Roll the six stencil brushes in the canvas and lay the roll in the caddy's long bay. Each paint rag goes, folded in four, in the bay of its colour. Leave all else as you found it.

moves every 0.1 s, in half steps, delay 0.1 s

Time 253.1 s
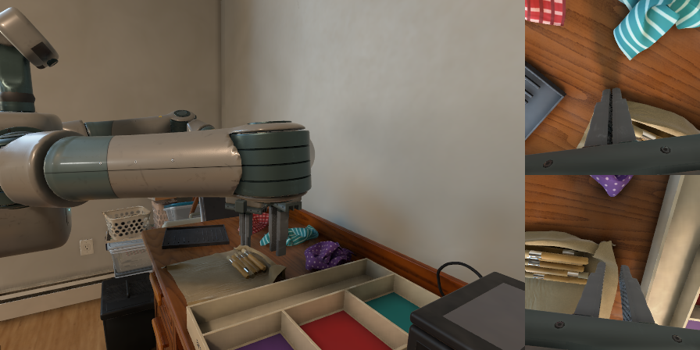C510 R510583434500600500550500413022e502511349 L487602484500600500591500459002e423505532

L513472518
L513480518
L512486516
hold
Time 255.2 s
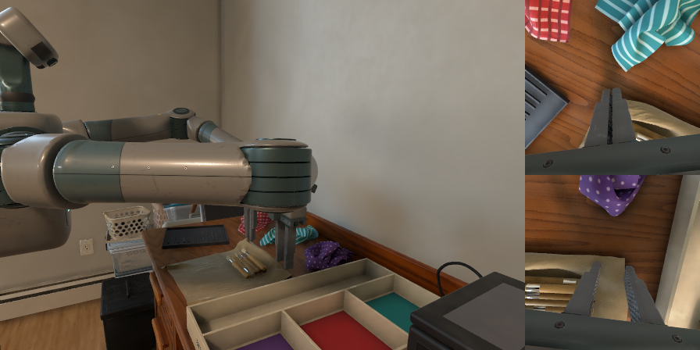C510 R516597442500600500542500409036e504518358 L490597488500600501591500459002e422503532

R499536502
R497528501
R496516503
R497506501
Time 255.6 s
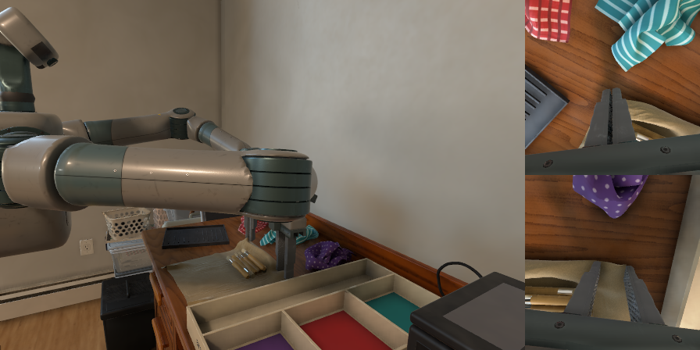C510 R516602442500600500542500409036e504521359 L490597488500600501591500459002e422503532

hold
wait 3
R497502501
R497504501
R497506501
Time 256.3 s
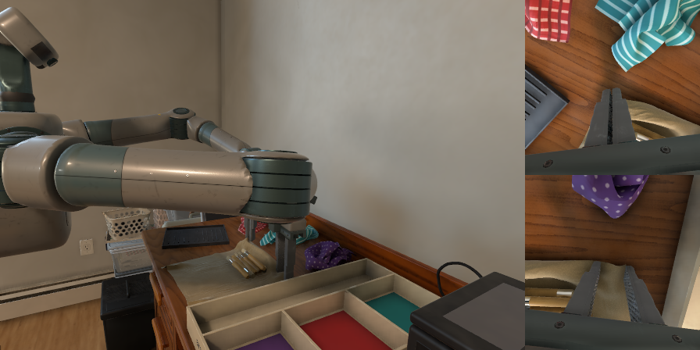C510 R516603442501600500542500409036e504522359 L490597488500600501591500459002e422503532

R497508501
hold
R498506499
hold
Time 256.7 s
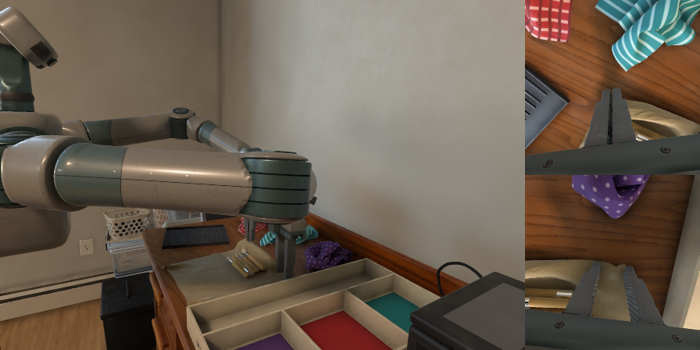C510 R516603442501600500542500409036e504522359 L490597488500600501591500459002e422503532

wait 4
R497504501500502500490
R497504501500502500490
R497506501500500500490
R498506499500500500490
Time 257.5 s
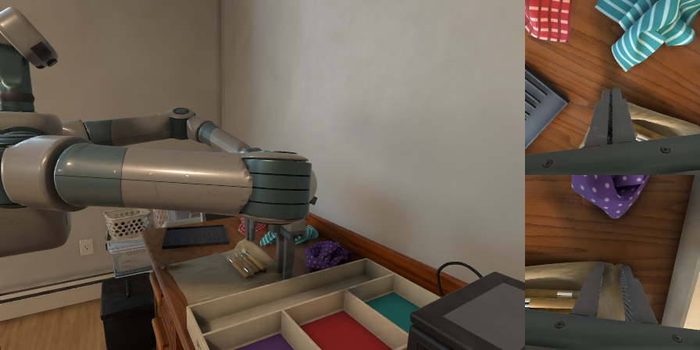C510 R516603442501600500541500409026e504522359 L490597488500600501591500459002e422503532

R498504499498500499490
R496504498498500499492
R498506499500500500492
R498506499500500500495
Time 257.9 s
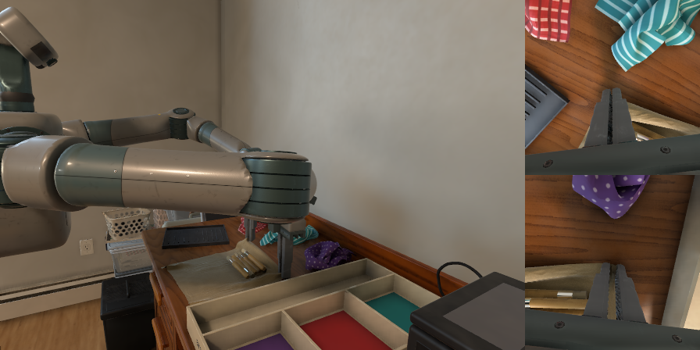C510 R516603442501600500541500409008e504522359 L490597488500600501591500459002e422503532

hold
R496506498
hold
hold
R496504498
hold
hold
R498506499
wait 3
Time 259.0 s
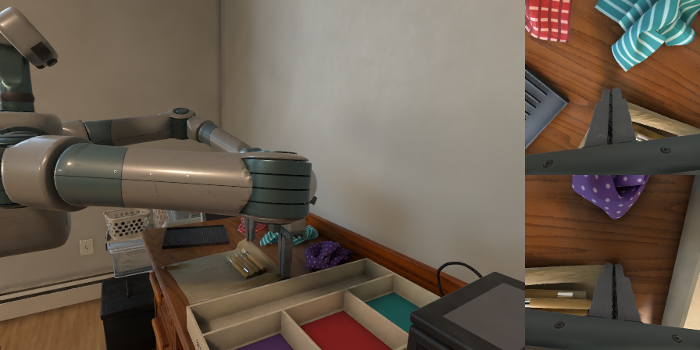C510 R516603442501600500541500409003e504522359 L490597488500600501591500459002e422503532

hold
R496504498
hold
R496506498
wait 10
R496504498
hold
R498506499
hold
hold
hold
hold
R496504498
hold
R496506498
hold
hold
hold
